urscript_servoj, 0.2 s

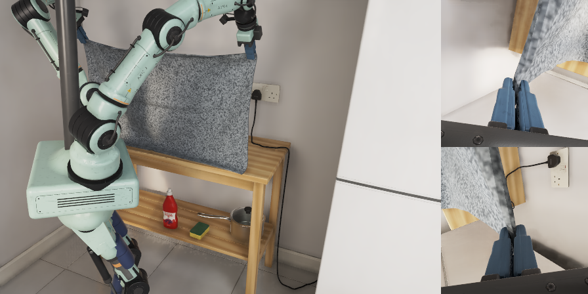R joints -30 33 -7 50 -2 69 64, 536 19 1218, 40 41 -82, 58 58 57, 8. L joints 17 -36 -46 86 -13 66 59, -13 619 1219, 40 40 -82, -58 -58 -57, 8. Torso joints 335. Camera -43 -1098 1372, 36 85 -38, 93 -38 3
servoj([-0.5315, 0.5785, -0.1239, 0.8742, -0.0306, 1.2016, 1.1228]) # right
rq_move(235) # right
servoj([0.3035, -0.6209, -0.8106, 1.5024, -0.2284, 1.1547, 1.0380]) # left
rq_move(233) # left
set_torso([0.335])

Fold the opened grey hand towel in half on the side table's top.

servoj([-0.5312, 0.5784, -0.1241, 0.8751, -0.0309, 1.2000, 1.1225]) # right
rq_move(240) # right
servoj([0.3036, -0.6217, -0.8108, 1.5020, -0.2289, 1.1536, 1.0386]) # left
rq_move(243) # left
